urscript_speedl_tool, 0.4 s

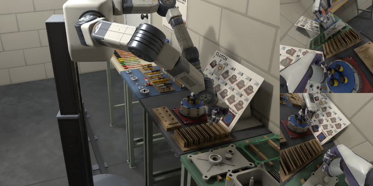R 293 724 1112, 0 100 0, 72 0 69, 10, tips 15 34 124, 23 59 125, 6 59 126, -10 40 66, -21 39 59. L 284 770 1416, 0 100 2, -48 -2 88, 0, tips 18 -36 124, 16 -58 125, 6 -44 69, -10 -40 61, -21 -40 55. Base. Camera 1746, -1 46 89, 100 2 0

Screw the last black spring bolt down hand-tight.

speedl(in_tool([0.000, 0.000, 0.000, 0.00, 0.00, 0.00]), a=5) # right
rq_move(228) # right
set_thumb([0.000, 0.000, 0.000]) # right
set_index([0.000, 0.000, 0.000]) # right
set_middle([0.000, 0.000, 0.000]) # right
set_ring([0.000, 0.000, 0.000]) # right
set_little([0.000, 0.000, 0.000]) # right
speedl(in_tool([-0.002, -0.002, 0.000, 0.00, 0.00, 0.19]), a=5) # left
rq_move(255) # left
set_thumb([-0.004, 0.049, 0.030]) # left
set_index([-0.011, -0.049, 0.034]) # left
set_middle([0.000, 0.002, -0.003]) # left
set_ring([0.000, -0.002, -0.002]) # left
set_little([-0.002, -0.001, -0.001]) # left
set_base([0.000, 0.000, 0.000])
